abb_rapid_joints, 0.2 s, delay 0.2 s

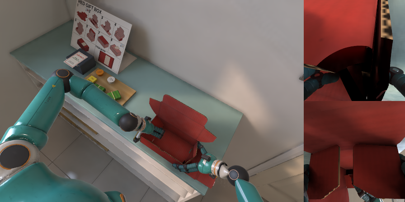R joints 65 71 -56 103 120 -45 -150, 489 -124 851, 7 77 -63, -100 10 0, 126, tips 0 -79 143, 12 70 146, -12 77 143. L joints 91 56 -80 122 42 -66 5, 512 62 848, 55 -23 -81, 11 97 -20, 50, tips 0 36 131, 12 -33 131, -12 -30 130. Torso joints 430. Base. Camera 158 -110 1645, 49 29 -82, 59 -80 7
T_ROB_R: MoveAbsJ [64.8,70.9,-56.0,103.0,119.8,-44.6,-150.4], vmax, fine, tool0;
T_ROB_R: g_MoveTo 126.1;
T_ROB_R: Set_thumb [0.0,-79.3,143.3];
T_ROB_R: Set_index [11.5,70.5,146.1];
T_ROB_R: Set_middle [-11.5,77.3,143.4];
T_ROB_L: MoveAbsJ [90.5,56.1,-80.4,122.3,41.6,-66.3,5.1], vmax, fine, tool0;
T_ROB_L: g_MoveTo 50.2;
T_ROB_L: Set_thumb [0.0,35.8,131.5];
T_ROB_L: Set_index [11.5,-33.4,131.3];
T_ROB_L: Set_middle [-11.5,-29.6,130.1];
Set_torso [429.9];
Set_base [0.0,0.0,0.0];

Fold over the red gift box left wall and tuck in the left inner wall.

T_ROB_R: MoveAbsJ [64.8,70.9,-56.1,102.8,119.8,-44.8,-150.5], vmax, fine, tool0;
T_ROB_R: g_MoveTo 123.2;
T_ROB_R: Set_thumb [0.0,-70.3,147.3];
T_ROB_R: Set_index [11.5,60.8,149.0];
T_ROB_R: Set_middle [-11.5,79.4,143.2];
T_ROB_L: MoveAbsJ [92.6,54.1,-82.3,122.0,41.8,-71.3,7.5], vmax, fine, tool0;
T_ROB_L: g_MoveTo 6.1;
T_ROB_L: Set_thumb [0.0,11.1,122.4];
T_ROB_L: Set_index [11.5,-11.5,124.8];
T_ROB_L: Set_middle [-11.5,-9.7,124.2];
Set_base [0.2,-0.1,0.0];
